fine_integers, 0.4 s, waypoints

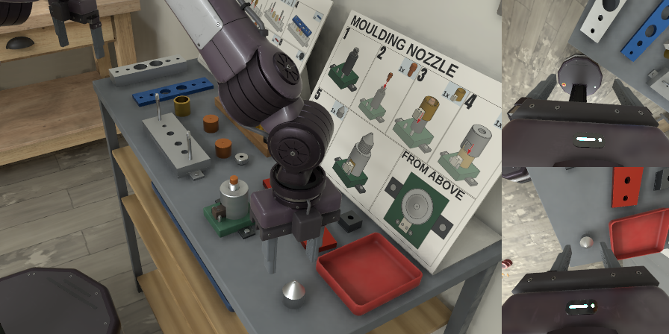R 93 -750 83, 0 0 -100, 79 -61 0, 54. L 374 -31 129, 0 0 -100, 0 -100 0, 110. Base. Camera -350 -953 611, 68 42 -60, 53 -85 1
9273,-74971,8301,28141,13879,-20,5426,37395,-3140,12869,-31394,2,33,11000,0,0,0

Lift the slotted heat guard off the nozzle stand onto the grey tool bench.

11029,-72122,10745,29981,9270,43,5925,37387,-3139,12880,-31406,1,16,11000,2,-3,3
